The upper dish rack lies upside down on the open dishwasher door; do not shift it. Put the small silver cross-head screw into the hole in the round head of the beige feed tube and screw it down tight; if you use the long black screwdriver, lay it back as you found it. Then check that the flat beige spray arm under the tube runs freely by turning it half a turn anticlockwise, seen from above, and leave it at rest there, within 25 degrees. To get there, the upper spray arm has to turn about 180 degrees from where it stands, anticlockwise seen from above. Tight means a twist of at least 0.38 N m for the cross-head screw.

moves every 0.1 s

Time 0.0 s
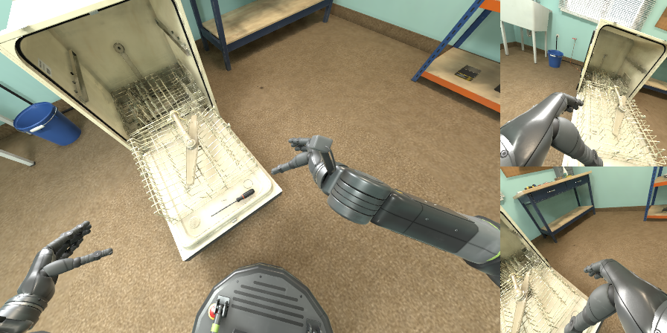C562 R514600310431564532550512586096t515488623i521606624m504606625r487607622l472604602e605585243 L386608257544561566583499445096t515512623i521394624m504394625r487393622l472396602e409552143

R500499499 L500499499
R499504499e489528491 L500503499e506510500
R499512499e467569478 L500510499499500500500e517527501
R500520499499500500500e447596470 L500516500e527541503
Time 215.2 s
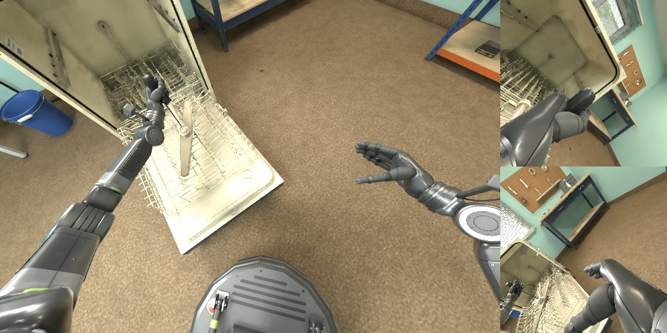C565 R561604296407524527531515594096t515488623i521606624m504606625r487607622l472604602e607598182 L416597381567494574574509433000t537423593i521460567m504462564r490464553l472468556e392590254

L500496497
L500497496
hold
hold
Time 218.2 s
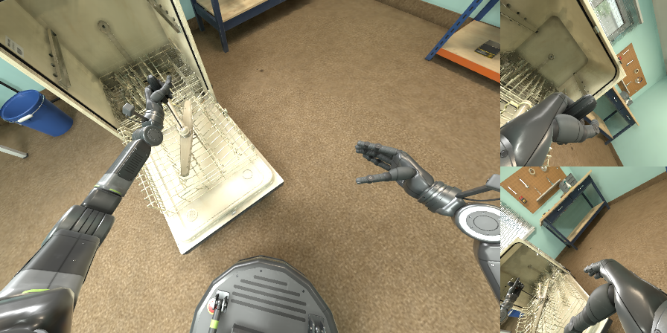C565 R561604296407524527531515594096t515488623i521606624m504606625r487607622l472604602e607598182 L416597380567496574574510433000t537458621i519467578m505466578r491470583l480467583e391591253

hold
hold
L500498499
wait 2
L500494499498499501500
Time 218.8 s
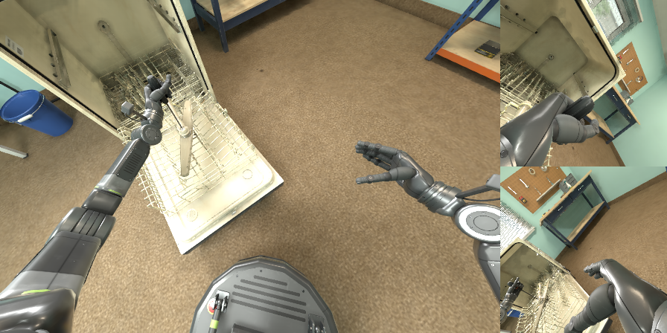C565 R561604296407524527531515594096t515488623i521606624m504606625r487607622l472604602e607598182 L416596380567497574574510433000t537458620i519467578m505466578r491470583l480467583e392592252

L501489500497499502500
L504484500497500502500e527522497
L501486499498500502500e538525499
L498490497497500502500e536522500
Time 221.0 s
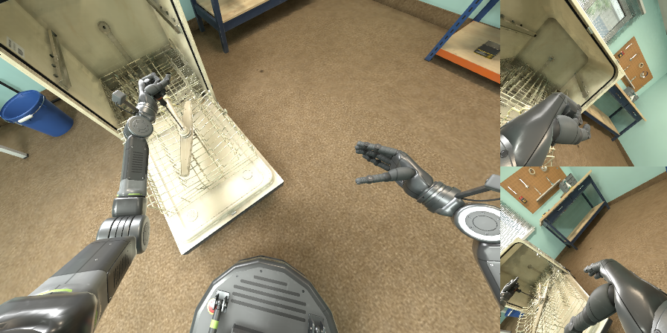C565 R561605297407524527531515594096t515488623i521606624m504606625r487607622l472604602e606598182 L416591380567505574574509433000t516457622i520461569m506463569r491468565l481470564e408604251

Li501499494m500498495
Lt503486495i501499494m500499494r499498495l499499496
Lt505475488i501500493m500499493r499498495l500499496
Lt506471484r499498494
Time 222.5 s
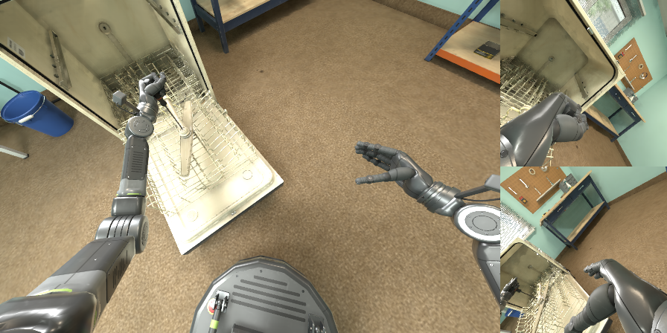C565 R561605297407524527531515594096t515488623i521606624m504606625r487607622l472604602e606598183 L416591380567503574574509433000t520439611i520460567m505462567r491468563l480469563e406603251

L500506497499507500500e480488500
L502506496499509501500e491495501
L503506494501510501500e505504501
L504505494501511501500e514509503
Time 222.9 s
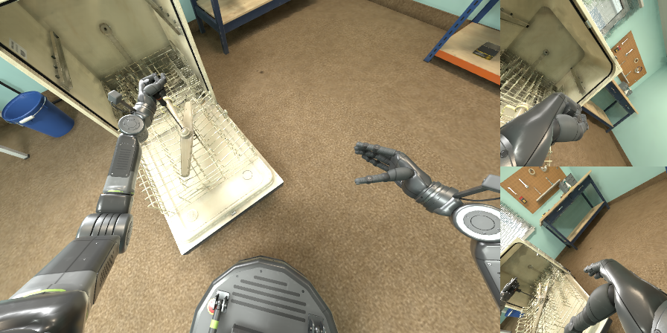C565 R561606297407524527531515594096t515488623i521606624m504606625r487607622l472604602e606599183 L416591380574504567567507426000t520439611i520459567m505462567r491468563l480469563e400599253

L504505494501511501500e514507504
L503505494501511500500e514505506
L503505493501515500500
L505506489501525500500
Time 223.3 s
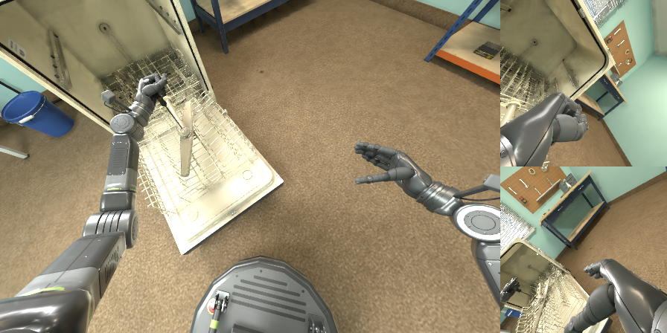C565 R561605297407524527531515594096t515488623i521606624m504606625r487607622l472604602e606599183 L418591378584504555554507416000t520439611i520459567m505462567r491468563l480469563e403599255

L505505486502532500500
L503506485502532500500
L502506486501529500500
L501506489501522500500
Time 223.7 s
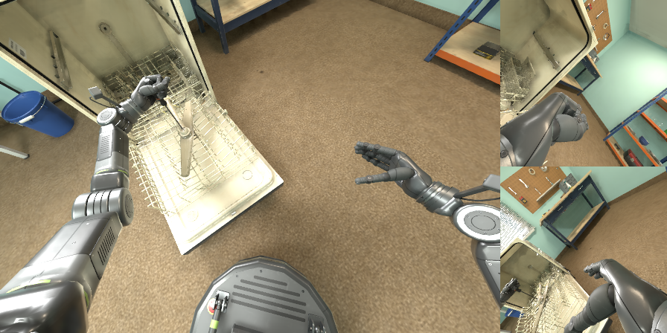C565 R561605297407524527531515594096t515488623i521606624m504606625r487607622l472604602e606599183 L420591372598503517517507402000t520439611i520459567m505462568r491468564l480469563e402589267

L500505493
hold
hold
hold
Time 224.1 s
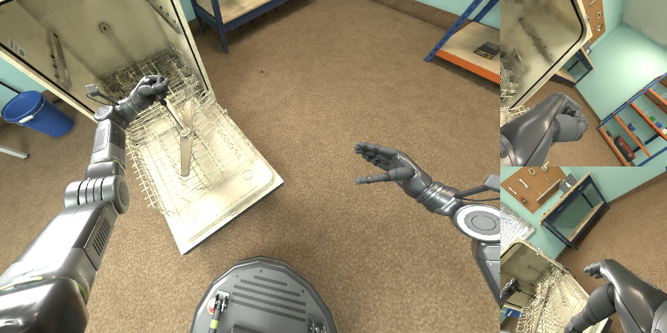C565 R561605297407524527531515594096t515488623i521606624m504606625r487607622l472604602e606599183 L420591370600503509509507401000t520439611i520459567m505462568r491468564l480469563e403584271

Lt499502503i500502504m500501506r500501506l500500506
Lt496515509m500500507r500499509l500498508
L500505497i500502504m500499508r500499509l500497509
Lt497510505i500502503m500501506r499498509l500497508
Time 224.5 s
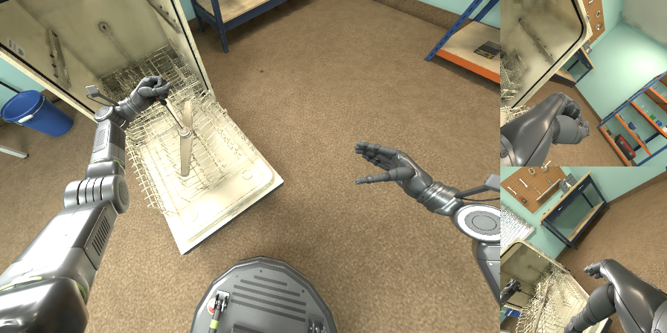C565 R561605297407524527531515594096t515488623i521606624m504606625r487607622l472604602e606598182 L420592369600504508508508401000t517452619i520461572m505462576r491467573l480467573e403584271

Lt499505503i499503503m500503502r500502503l500499505
L501499498i499503502m500503499r500504500l501502502
Li499504501r501504497l501503499
Li499504501r500501498l501502498
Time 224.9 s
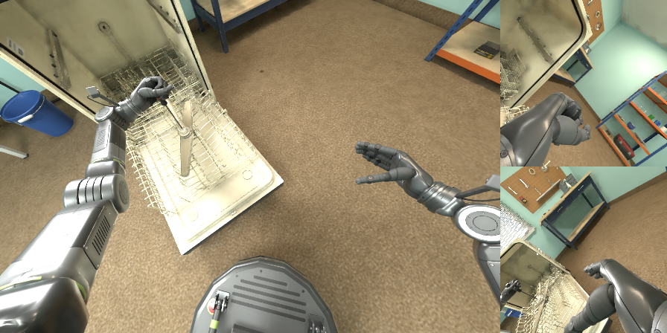C565 R561605297407524527531515594096t515488623i521606624m504606625r487607622l472604602e607598182 L420593369600503508507508401000t516458622i519463574m505465576r492471575l480469575e403584271

Li500503502r500499498
Li500503501l501499499
Lt499497500l501499500
Lt498498500
Lt498498500
Lt498498500
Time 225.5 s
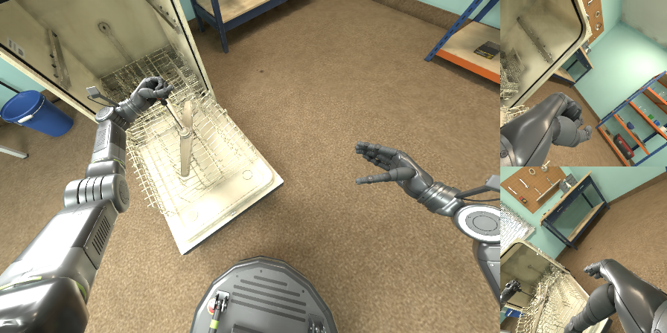C565 R561605297407524527531515594096t515488623i521606624m504606625r487607622l472604602e607598182 L421593369600503508507508401000t517461624i519464575m505465576r491469573l480468574e403584271

hold
L501500498t498498500
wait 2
L500499498t498498500
hold
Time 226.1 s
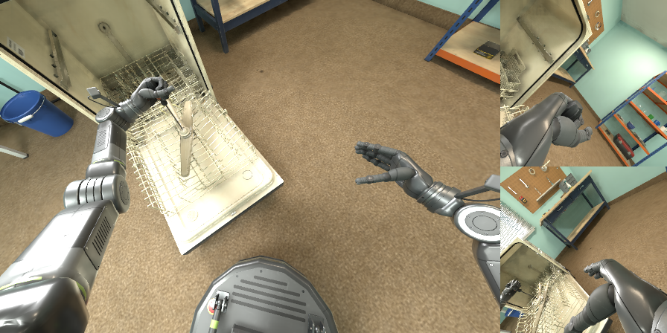C565 R561605297407524527531515594096t515488623i521606624m504606625r487607622l472604602e606598182 L421593369600503507507508401000t517463624i519464575m505465576r491469573l480468574e403584271

hold
L499498504500490500500
L498497508500480501500
L498497508500474500500
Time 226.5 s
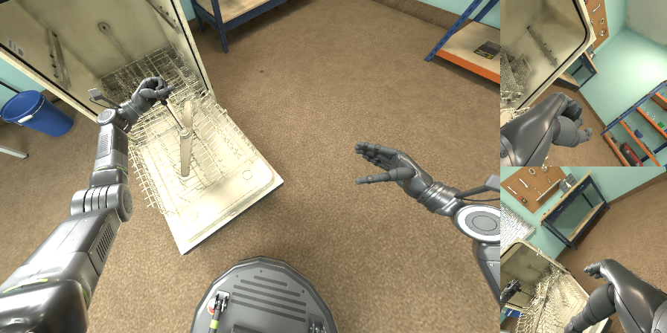C565 R561605297407524527531515594096t515488623i521606624m504606625r487607622l472604602e606598182 L420593371598504520520508402000t516464625i519464575m505465576r491469573l480468574e403590265

L497496509501473499500
L496498510500470499500e519530475
L493498511500466500500e522527479
L492497509500467500500e517519484
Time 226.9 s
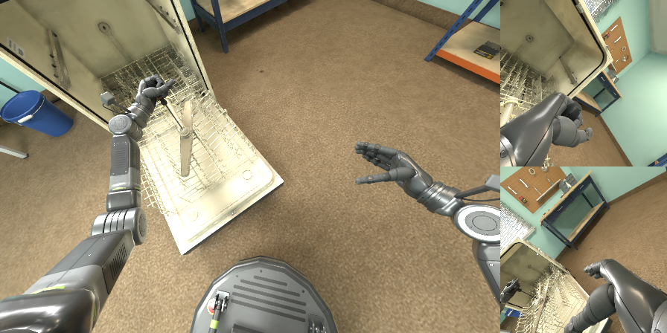C565 R561605297407524527531515594096t515488623i521606624m504606625r487607622l472604602e606598182 L417592377581504558558508419000t516464625i519464575m505465576r491469573l480468574e408602254

L493494507501473500500e521514492
L494493505502479500500e541515502
L495496504501481499500e561515510
L494498504500481499500e569509514
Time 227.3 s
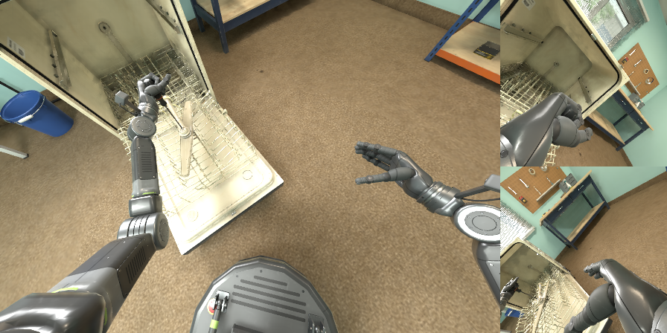C565 R561605297407524527531515594096t515488623i521606624m504606625r487607622l472604602e606598182 L414591381558503581581509442000t516464625i519464575m505465576r491469573l480468574e422608253

L493498505500479500500
L489498506500472500500
L486499506500464499500
L487501504499460499500
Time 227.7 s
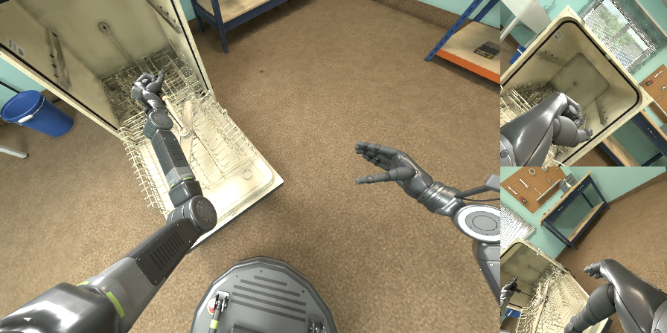C565 R561605297407524527531515594096t515488623i521606624m504606625r487607622l472604602e606598182 L406590383523502597597509477000t516464625i519464575m505465576r491469573l480468574e456603263

L488502502499459500500e565432543
L490502501499460500500e531441538
L489502498498463499500e502460530
L489501497499466498500e481474526
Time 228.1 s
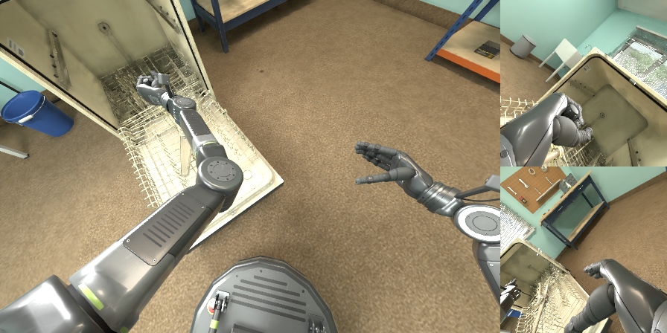C565 R561605296407524527531515594096t515488623i521606624m504606625r487607622l472604602e606598182 L399590383469502595595509530000t516464625i519464575m505465576r491469573l480468574e472581277

L489501496499470498500e466481525
L493501497499481499500
hold
hold
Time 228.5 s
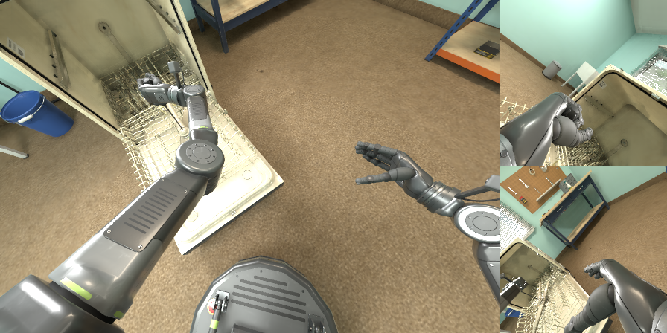C565 R561605296407524527531515594096t515488623i521606624m504606625r487607622l472604602e606598182 L395591381444503583582509556000t516464625i519464575m505465576r491469573l480468574e463576284

hold
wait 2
L499499500
L498499500
Ll502500500
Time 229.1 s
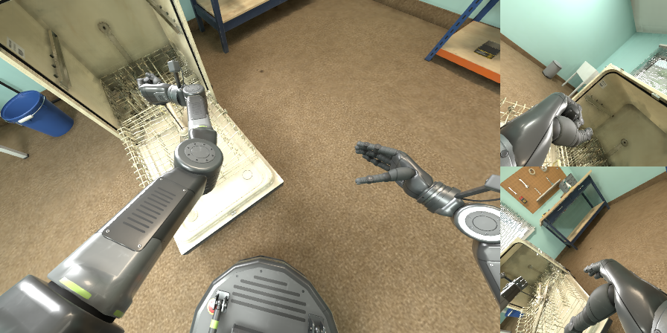C565 R561605297407524527531515594096t515488623i521606624m504606625r487607622l472604602e606598182 L395591382444503583583509556000t516464625i519464575m505465576r491469573l480468574e462576284

hold
hold
Li501500494m500500493r500500492l502502491
Ll503502491
Li501499494m500499493
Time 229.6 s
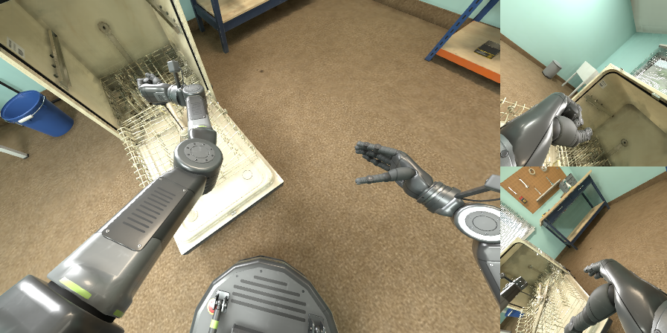C565 R561605297407524527531515594096t515488623i521606624m504606625r487607622l472604602e606598182 L395591382444503583583509556000t515463625i520464572m505465572r492470567l482470568e462576284

Lt499493497i500499495m501499493r499498496
Lt503494498i500498495m501500492
Lt504496498i500499494m502500491r499497497
Lt507500500i500499494r499497497
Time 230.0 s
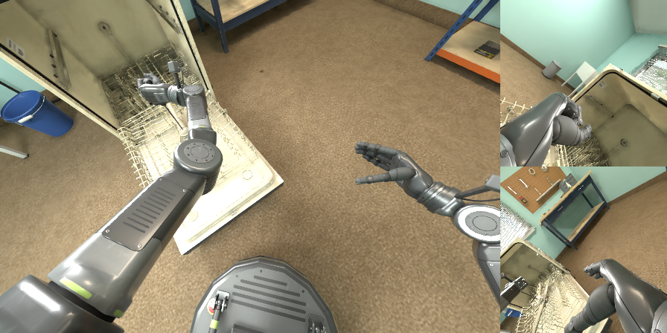C565 R561605297407524527531515594096t515488623i521606624m504606625r487607622l472604602e606598182 L395591382444503583583509556000t518458623i520463569m506466567r491468565l482470567e462576284

Li500499493r498498496
Lt498501500m499497497r498498496
Lt491499499i500497497m498495501r499497497
Lt489498499m498494503
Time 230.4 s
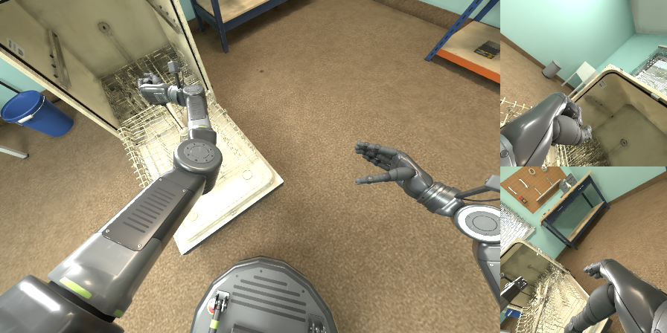C565 R561605297407524527531515594096t515488623i521606624m504606625r487607622l472604602e606598182 L395591382444502583583509556000t515459623i520463569m506465568r491468564l482470567e462576284

Lt494498499i500497498m498493503
Li500498496r499498496
Li500499495m499495500r499498495
Li500500494m501498495r499499494
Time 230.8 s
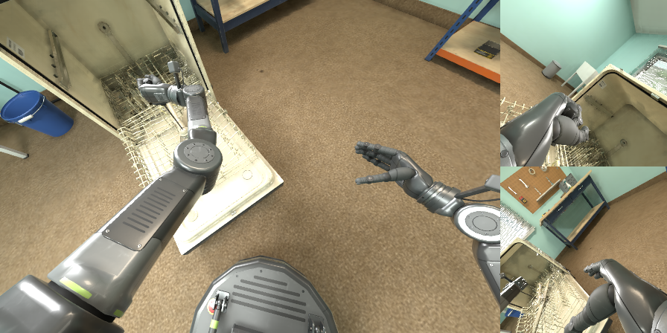C565 R561605297407524527531515594096t515488623i521606624m504606625r487607622l472604602e606598182 L395591382444502583583509556000t511458622i520462569m504459572r491468564l482470567e462576284

L501499498
hold
Lt501499500i501498497r500497497
Lt502499500i501498496r499497498
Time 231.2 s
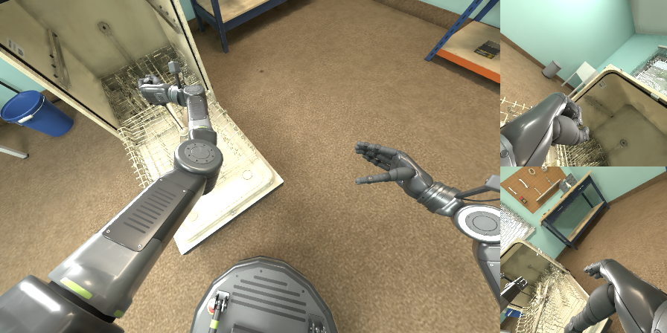C565 R561605296407524527531515594096t515488623i521606624m504606625r487607622l472604602e606598182 L395591382444502583583509556000t512459622i520462569m505460571r491468564l482470566e462577284

Lt503499500r499496498
hold
L500500499t501499500i499499495r499497497
L500504499t499498500i499499494r499498496
L501506499499506499500e503511493
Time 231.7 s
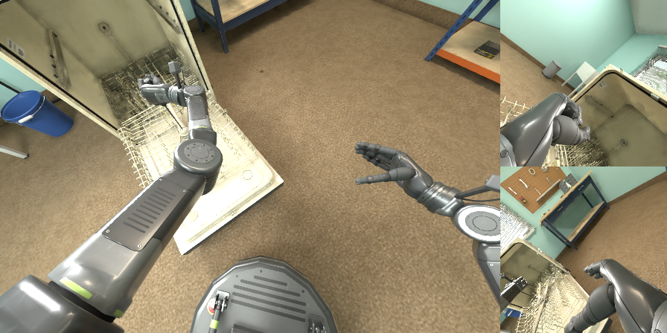C565 R561605297407524527531515594096t515488623i521606624m504606625r487607622l472604602e606598182 L395591382444502583583509556000t513460623i520462569m505460571r491468564l482470567e462577284

L504506501499516498500e515525480
L509505502499525499500i501498497e518534472
L512503502500531500500i501498496e514534470
L515503501500535500500r499498496
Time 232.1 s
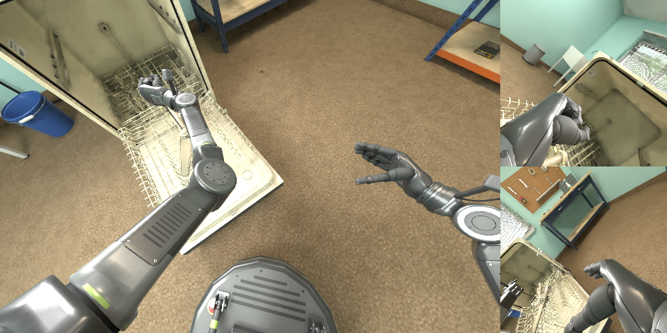C565 R561605297407524527531515594096t515488623i521606624m504606625r487607622l472604602e606598183 L399591384470503595595509529000t512459623i520462569m505460571r491468564l482470567e468587276

L516502499500539500500i500499495r499498495
L517502497501542500500i499499494
L516501495501543500500i498499493r498499494e444547469
L516502493500542500500e415547465
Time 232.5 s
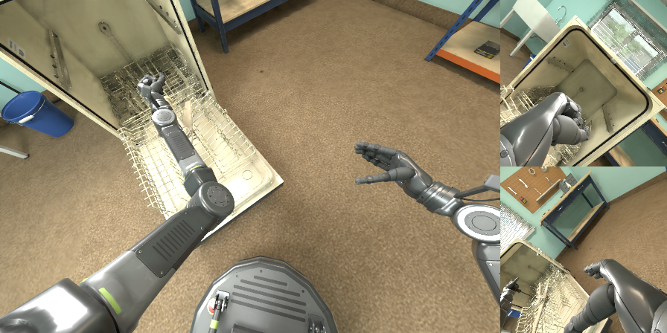C565 R561605297407524527531515594096t515488623i521606624m504606625r487607622l472604602e606598183 L408591384524502597597509475000t512459623i520462568m505459571r491468564l482471566e460600266

L517503491499541501500e402533468
L515504489499540501500i501498497r500497498e411513480
L513505487499540501500i502497497r501496499e431495495
L510505485499541501500i502497497e446483509
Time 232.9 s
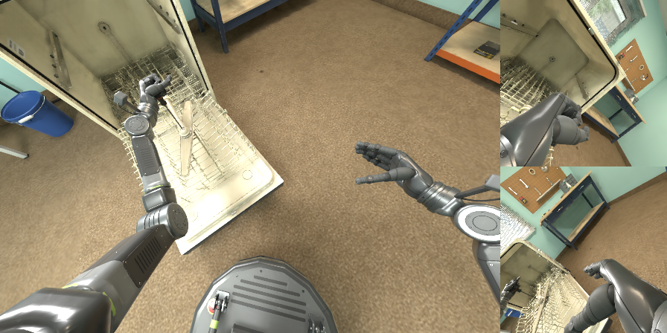C565 R561605297407524527531515594096t515488623i521606624m504606625r487607622l472604602e606598183 L416592380571503570570508429000t512459623i520462568m505459571r491467564l482471566e427607258

L508505483500542501500
L505505483500539500500i501498496r499497497
L503505484500534500500i500499494r498498495
L501505485500530500500
